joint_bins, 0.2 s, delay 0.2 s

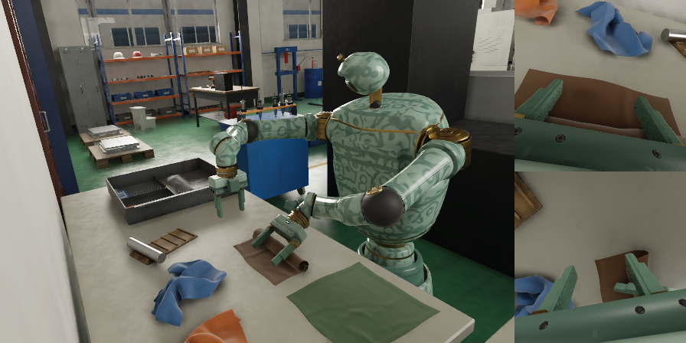R joints 106 30 -88 82 -127 114 105, 590 -160 110, 0 0 -100, -100 0 0, 68. L joints 93 10 -111 107 47 -111 -33, 568 -1 26, 89 -1 -45, -1 -100 0, 100. Torso joints 214. Base. Camera 1013 735 570, -48 -81 -32, -85 53 -7

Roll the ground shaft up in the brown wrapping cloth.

128 128 128 128 128 128 128 158 129 128 128 126 127 131 126 232 128 128 128 128
